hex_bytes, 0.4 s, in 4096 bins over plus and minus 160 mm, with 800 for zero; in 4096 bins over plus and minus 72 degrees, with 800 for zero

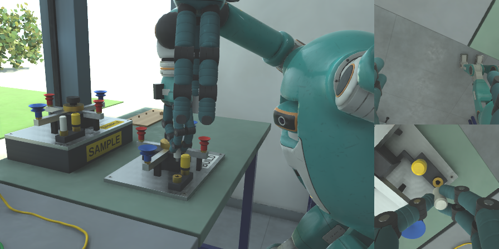R -16 221 647, 5 100 -4, 47 -6 -88, 2, tips 0 -9 144, 12 11 146, -12 8 145. L 12 62 361, 0 100 0, 4 0 100, 126, tips 0 75 145, 12 -74 147, -12 -74 147. Base. Camera 1150, 1 26 96, 100 -3 0

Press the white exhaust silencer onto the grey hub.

7F280B8F4800800800FFF8007A485D80085084380084F842800800800800800800000800800800800800800800800800800800800
